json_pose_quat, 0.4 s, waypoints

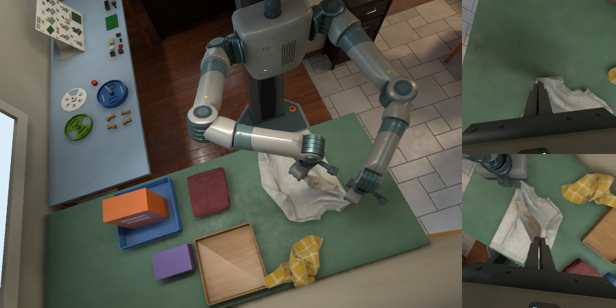R 646 -90 274, 0 0 -100, 46 -89 0, 5. L 747 106 60, 0 0 -100, 58 -82 0, 2. Base. Camera 898 -292 1244, -40 -4 -91, 27 95 -16
{"right": {"position": [0.646, -0.090, 0.274], "rotation": [0.000, -0.971, -0.237, 0.000], "gripper": 0.005}, "left": {"position": [0.747, 0.106, 0.060], "rotation": [0.002, -0.953, -0.302, 0.002], "gripper": 0.002}, "base": [0.000, 0.000, 0.000]}

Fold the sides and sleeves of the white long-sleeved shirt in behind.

{"right": {"gripper": 0.006}, "left": {"position": [0.756, 0.089, 0.058], "rotation": [0.000, -0.905, -0.426, 0.000], "gripper": 0.000}}
